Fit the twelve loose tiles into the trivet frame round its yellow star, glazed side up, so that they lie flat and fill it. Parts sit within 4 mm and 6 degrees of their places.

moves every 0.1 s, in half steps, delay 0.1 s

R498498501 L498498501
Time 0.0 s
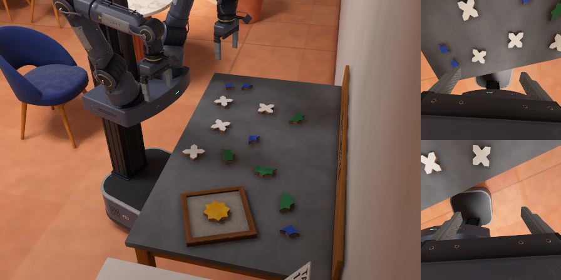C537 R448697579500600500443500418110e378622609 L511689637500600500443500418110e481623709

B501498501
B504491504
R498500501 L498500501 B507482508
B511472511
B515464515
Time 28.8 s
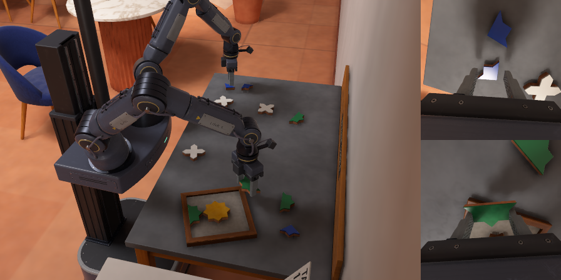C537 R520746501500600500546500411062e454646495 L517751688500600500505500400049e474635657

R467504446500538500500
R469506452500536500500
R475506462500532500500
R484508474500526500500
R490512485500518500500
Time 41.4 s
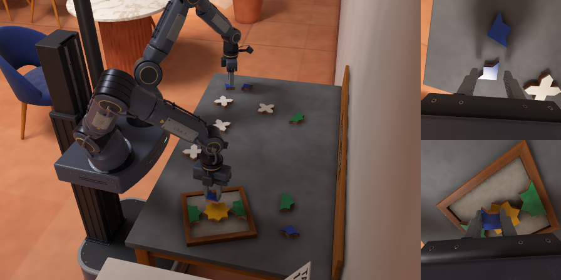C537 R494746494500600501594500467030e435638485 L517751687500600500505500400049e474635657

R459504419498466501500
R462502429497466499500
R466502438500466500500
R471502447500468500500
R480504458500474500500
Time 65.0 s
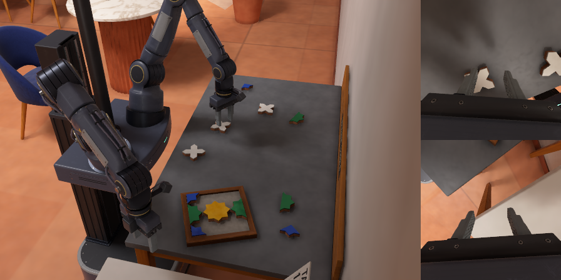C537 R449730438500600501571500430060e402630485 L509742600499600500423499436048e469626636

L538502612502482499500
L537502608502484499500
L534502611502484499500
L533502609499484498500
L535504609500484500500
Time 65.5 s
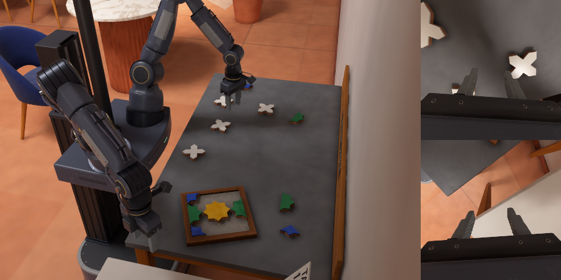C537 R449730438500600501571500430060e402630485 L518743626499600500433500426048e468627643

L534504607502484499500
L533502609502482499500
L531500606500482500500
L532502608500484500500
L533506603502484499500
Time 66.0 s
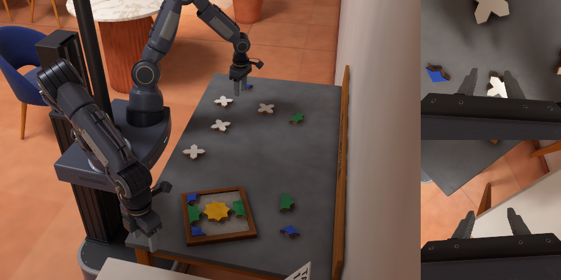C537 R449730438500600500571500430060e402630485 L527744655499600500445499416048e471631650

L530506596502484499500
L528506586499484498500
L522506571499486498500
L517506558502488499500
L513504544502490499500
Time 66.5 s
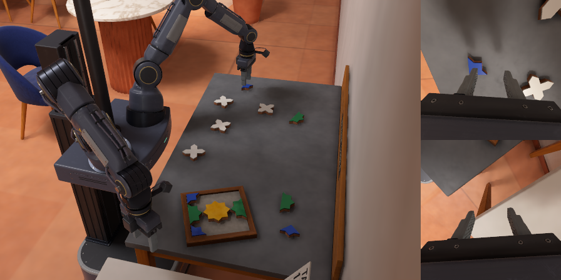C537 R449730438500600500571500430060e402630485 L535746681500600500459500409048e479639657

L509504529
L503506518500496500500
L501510508
L499514503
L500514500
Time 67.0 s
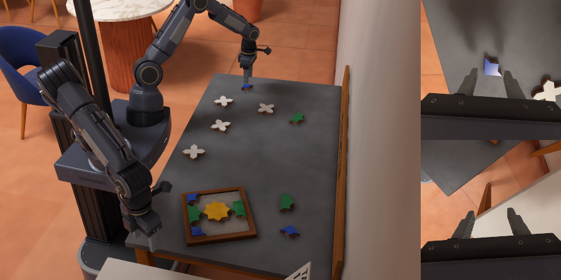C537 R449730438500600500571500430060e402630485 L537748687499600500463500407048e481642659

L498510501
L498504501
hold
hold
hold
hold
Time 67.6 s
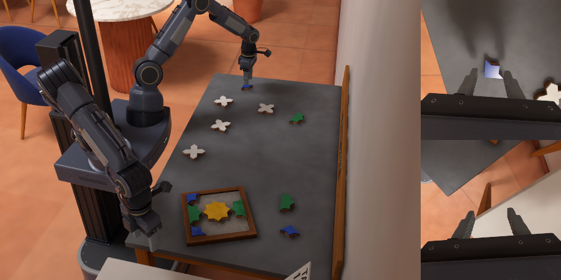C537 R449730438500600500571500430060e402630485 L537750687500600500463500407048e482643659

L497498499
hold
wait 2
L499510498
L501520497
L501528497
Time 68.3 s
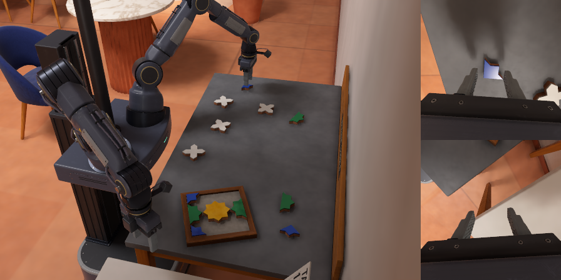C537 R449730438500600500571500430060e402630485 L537752686500600500463500407048e483644660

L501528497499502498500
L499524498
L500518500
L498512501
L498508501
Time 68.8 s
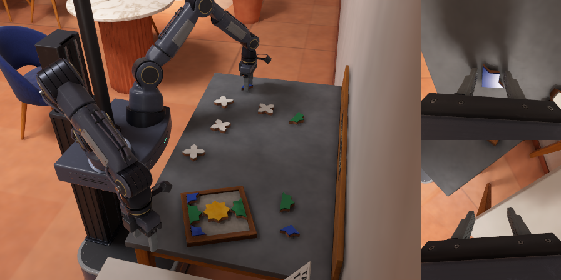C537 R449730438500600500571500430060e402630485 L538758686500600500462500408048e486646660

hold
hold
L498498501500500500471
hold
hold
hold
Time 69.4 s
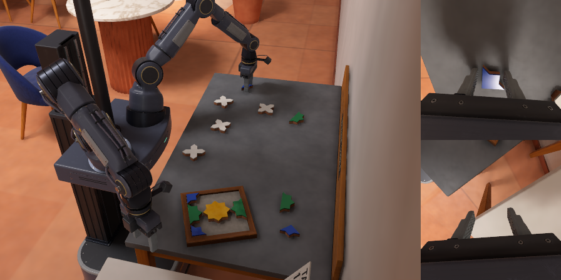C537 R449730438500600500571500430060e402630485 L538759686500600500462500408040e486647661

hold
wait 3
L497492499
L497482499
L498470501
L498464501
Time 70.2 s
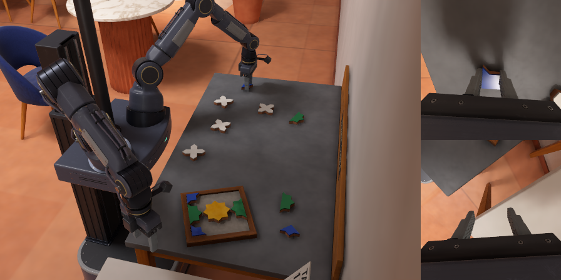C537 R449730438500600500571500430060e402630485 L537757686500600500462500408030e485646660

L499468496
L498480488500502500500
L496488478500506500500
L493490471500508500500
L491490459500510500500
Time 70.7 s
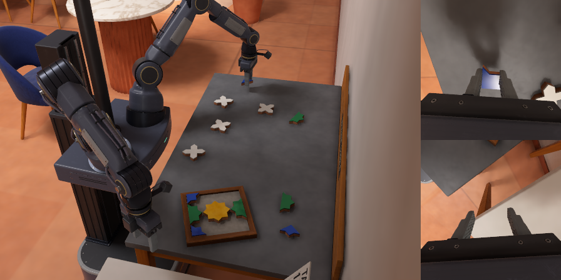C537 R449730438500600500571500430060e402630485 L537751683500600500460500409030e482641658

L490490446500512500500
L490490435500514500500
L488490423500516500500
L488490412500516500500
L486490401500518500500
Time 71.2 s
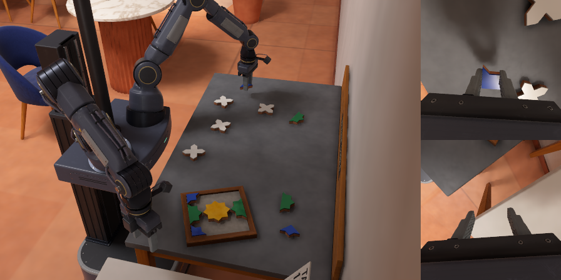C537 R449730438500600500571500430060e402630485 L535749668500600500450500414030e479637654

L486492394499518503500
L484492390498516501500
L482494391500516500500
L483494387500518500500e500488455
L484496389498516501500
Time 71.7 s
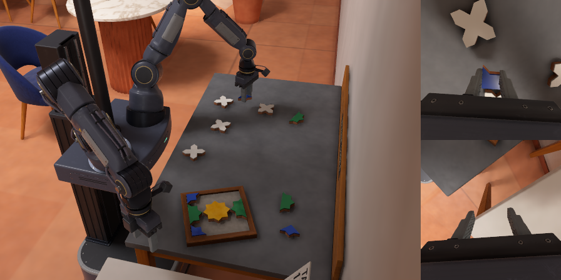C537 R449730438500600500571500430060e402630485 L531747640500600500437500422030e477632645

L484496389498516501500
L484494389500516500500
L485494386500518500500
L484496389500516500500
L484496389498516501500
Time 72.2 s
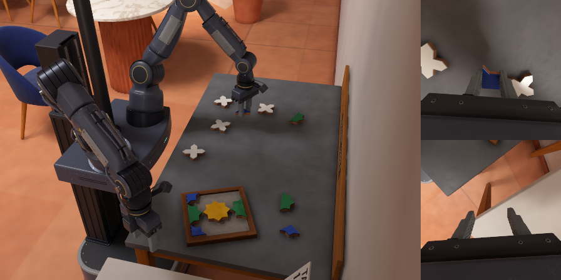C537 R449730438500600500571500430060e402630485 L527746607500600500424500434030e479631630

L484496390497516499500
L483498387499518498500
L483498387500518500500
L482498389498516501500
L482500389498516501500
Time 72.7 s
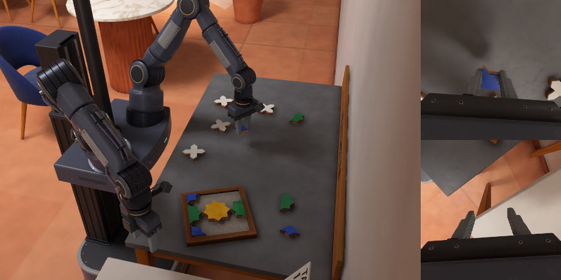C537 R449730438500600500571500430060e402630485 L524745580500600500416500446030e481633618

L483500387500516500500
L484502390500516500500
L483500387497518499500
L484500390497516499500
L482500391500516500500
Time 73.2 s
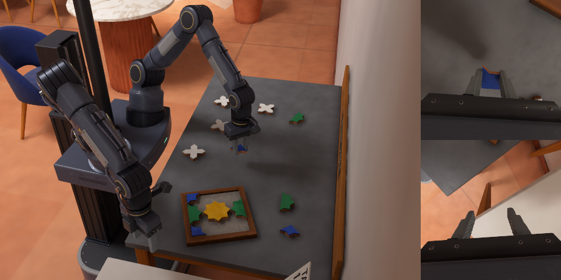C537 R449730438500600500571500430060e402630485 L520746549500600500409500459030e484639600

L483502393500516500500
L484502401499516498500
L488502412497518499500
L489502421498518501500
L490502433500516500500
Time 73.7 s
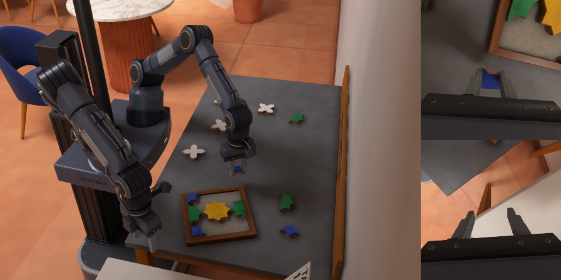C537 R449730438500600500571500430060e402630485 L516747521500600500404500473030e484650582

L489502442499514498500
L492502456497510499500
L495504465498508501500
L499504479500506500500
L498506488500504500500
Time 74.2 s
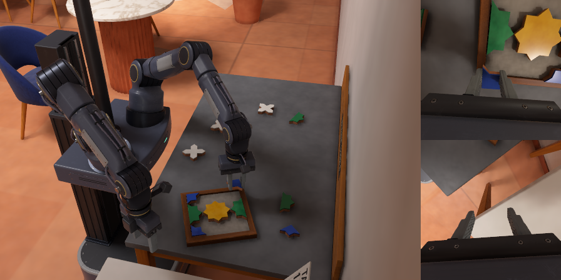C537 R449730438500600500571500430060e402630485 L514748507500600500401500485030e483659572

L499510496
L498514501
L499514503
L499510503
hold
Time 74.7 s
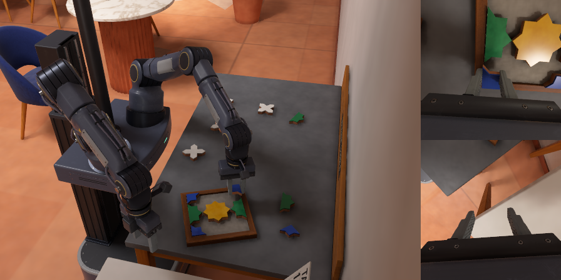C537 R449730438500600500571500430060e402630485 L514751505499600500401500486030e483662570

hold
hold
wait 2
L498498505
hold
L500498504
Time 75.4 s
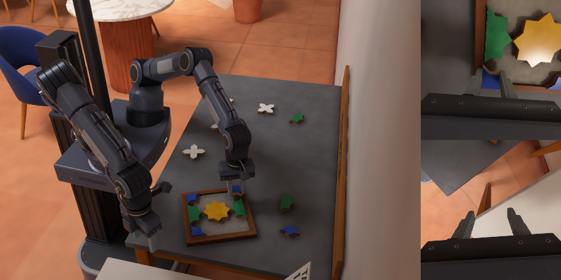C537 R449730438500600501571500430060e402630485 L514752505500600500401500486030e483662570

hold
hold
L499500503
L497504503499500498500
L497506503
L497504503
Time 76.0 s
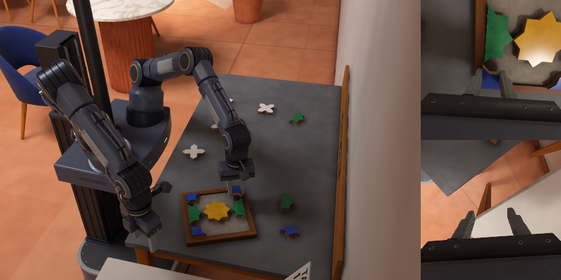C537 R449730438500600501571500430060e402630485 L514752505500600500401500486030e483662571

L499504503
hold
hold
L499498503
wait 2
L499500503
hold
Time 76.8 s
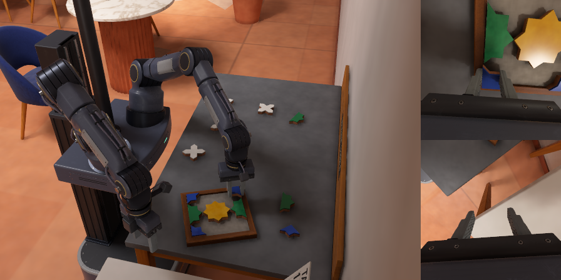C537 R449730438500600500571500430060e402630485 L514753506500600500401500486030e483662570

L497502503
L497502503
L499502503
L499502503
hold
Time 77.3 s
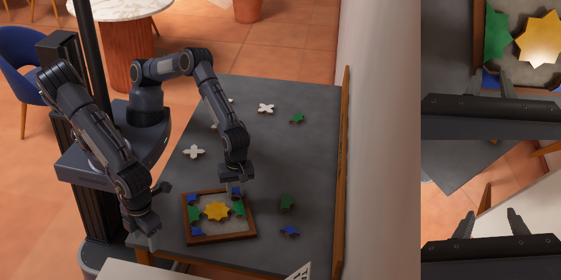C537 R449730438500600500571500430060e402630485 L513754506500600500401500486030e483663570

hold
hold
hold
L499498503500502500500
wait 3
L499498503500500500514
L499498503500500500511
hold
hold
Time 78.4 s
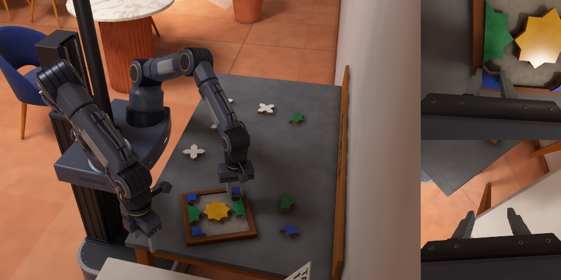C537 R449730438500600500571500430060e402630485 L513755506500600500401500487030e483663570

hold
hold
hold
hold
L499490503
L498480501
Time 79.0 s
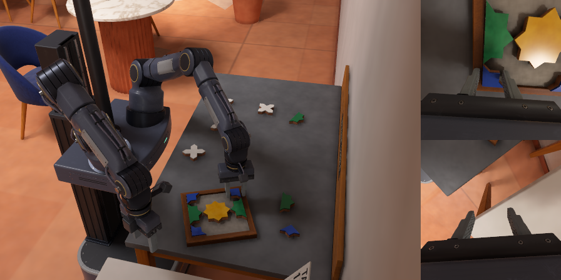C537 R449730438500600501571500430060e402630485 L513754506500600500401500487041e483662570

L498466501
L499460503500500500539
L501466508500498500500
L505478513500496500500
L513486523500494500500
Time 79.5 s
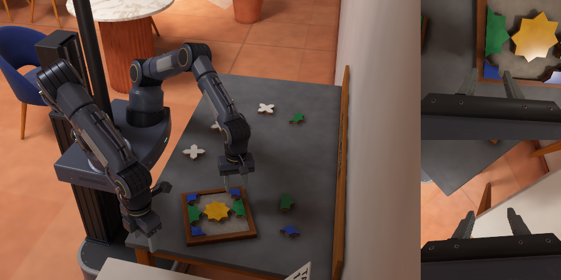C537 R449730438500600501571500430060e402630485 L514746506500600500401500486053e482659572

L518490532500492500500
L526490546500488500500
L531490554500486500500
L543490567500484500500
L546490577500484500500
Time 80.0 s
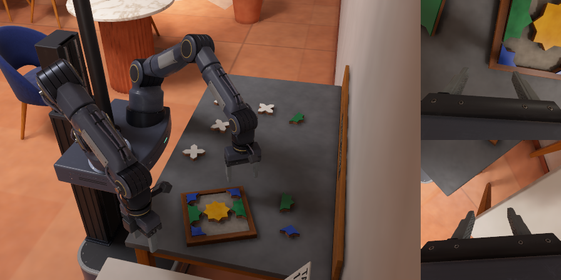C537 R449730438500600501571500430060e402630485 L520744517500600500403500477080e484655578

L551492583500484500500
L553494585500484500500
L555494588500484500500
L554494591500484500500
L554496591500484500500
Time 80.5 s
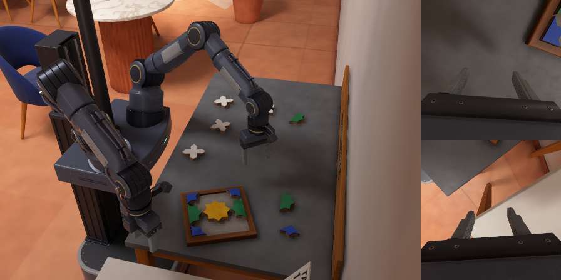C537 R449730438500600501571500430060e402630485 L534743539500600500407500462080e490649592

L555498590500484500500
L555498588500484500500
L556498592500484500500
L555500590500484500500
L555500590500484500500
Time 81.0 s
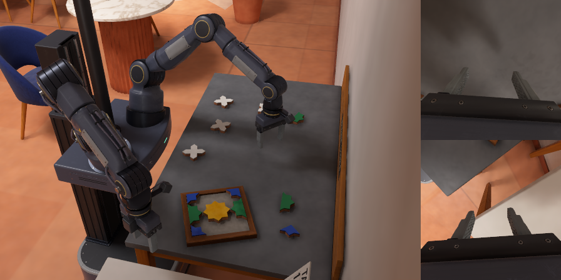C537 R449730438500600501571500430060e402630485 L551742565500600500415500448080e495648607

L554502591500484500500
L554502593499484498500
L555502588499484498500
L557502588500484500500
L555506590500484500500
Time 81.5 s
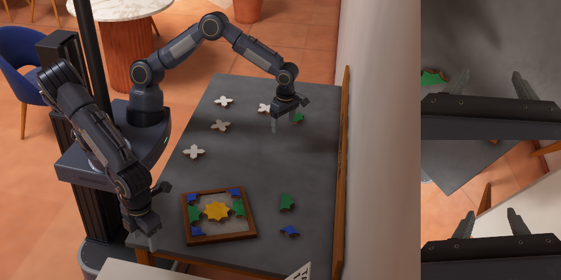C537 R449730438500600500571500430060e402630485 L564743586500600499422500437080e499651616

L555506590500484500500
L551504585502484499500
L551504577502486499500
L543506567500486500500
L535506559499484498500
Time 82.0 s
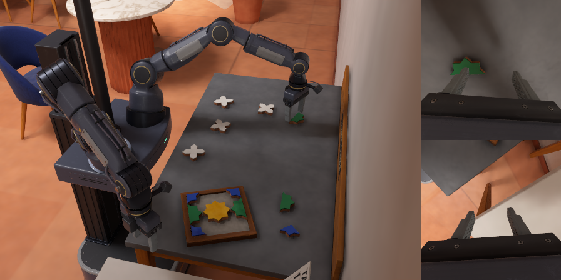C537 R449730438500600500571500430060e402630485 L578745608500600500432500427080e506660624

L526506546499486498500
L520506537500490500500
L514506525500494500500
L510508515
L505512507500498500500
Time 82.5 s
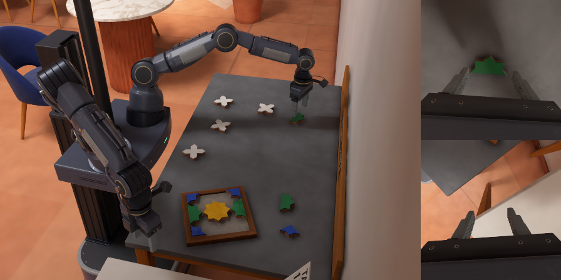C537 R449730438500600500571500430060e402630485 L585747618500600500439500420080e510668627

L499514503
L497514499
L498508501
L498504501
hold
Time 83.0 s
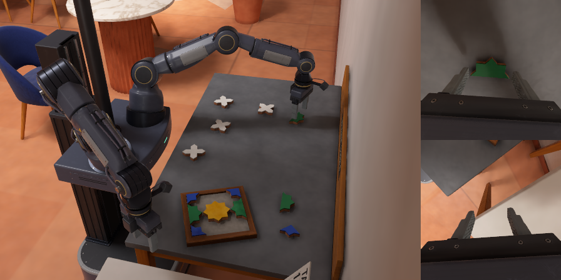C537 R449730438500600500571500430060e402630485 L585750618499600500440499420080e510670627

hold
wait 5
L499510498
L501522497
L502528499501500497500
L502530499
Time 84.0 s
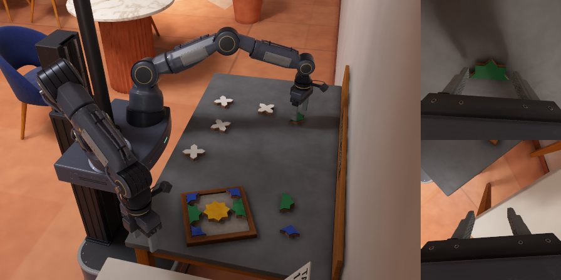C537 R449730438500600500571500430060e402630485 L585752618500600500440500420080e511672627

L501526497
L500520500
L498512501
L498506501
L498502501
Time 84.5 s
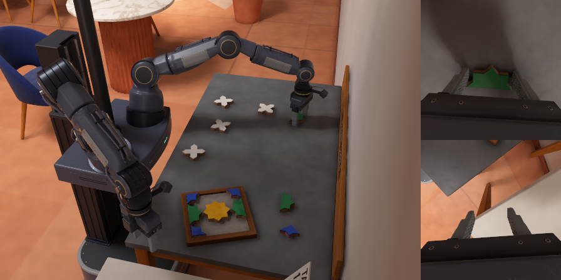C537 R449730438500600500571500430060e402630485 L586759617501600500440501420080e512675627

hold
L498498501500500500471
hold
hold
hold
hold
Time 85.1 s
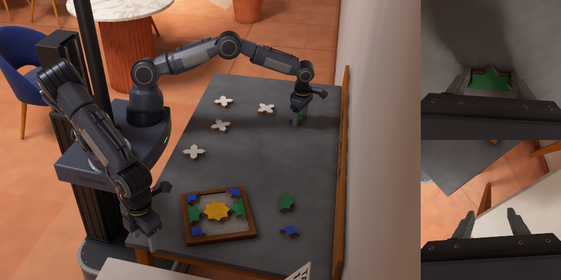C537 R449730438500600500571500430060e402630485 L586759617501600500440501420066e512675626

hold
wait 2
L498492501
L498482501
L498470501
L496464501
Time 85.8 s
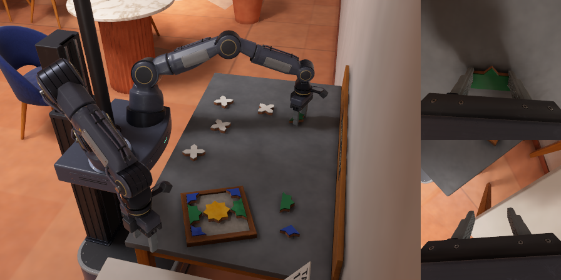C537 R449730438500600500571500430060e402630485 L586758617501600500440501420062e512674626

L496468500498502501500
L492478495499502503500
L486486486499504503500
L481488477500506500500
L474488471500508500500
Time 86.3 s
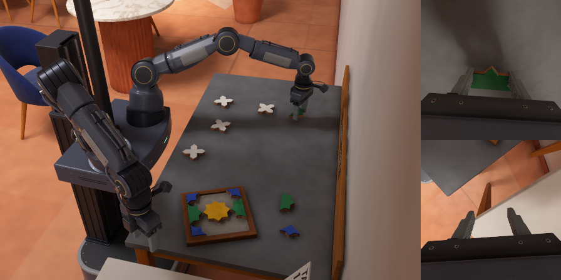C537 R449730438500600500571500430060e402630485 L584751615499600500438499422062e510669626

L469488463500512500500
L462488457500512500500
L455490449500512500500
L450490440500514500500
L445490433500514500500
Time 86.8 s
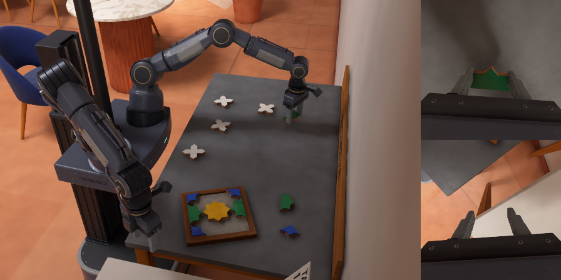C537 R449730438500600500571500430060e402630485 L576749605500600500431500427062e506660623

L441492428500514500500
L441492428500512500500
L441492428498512501500
L438492427499514503500
L436492428500514500500
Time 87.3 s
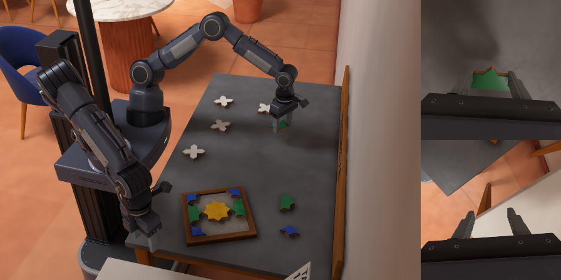C537 R449730438500600500571500430060e402630485 L560747584500600500422500437062e498650615

L435492424500514500500
L436494426500512500500
L438494427500512500500
L438496427498514501500
L438496427498514501500
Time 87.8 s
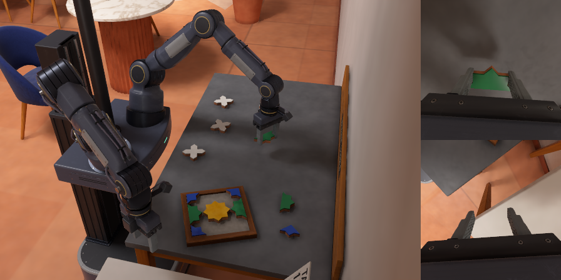C537 R449730438500600500571500430060e402630485 L545746566500600500416500446062e493646608

L438498425500514500500
L438500427500512500500
L439500429500512500500
L442498430500514500500
L441498428500514500500
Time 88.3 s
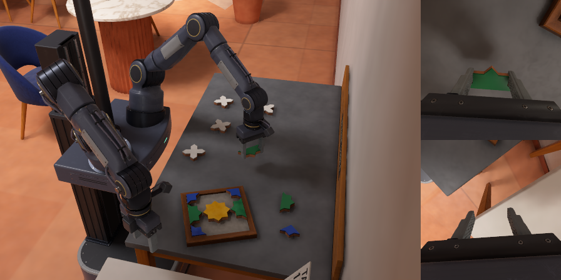C537 R449730438500600500571500430060e402630485 L529746546500600500410500457062e488644598

L441498428498514501500
L438500427498512501500
L438500427500512500500
L439500429500514500500
L440502431498514501500
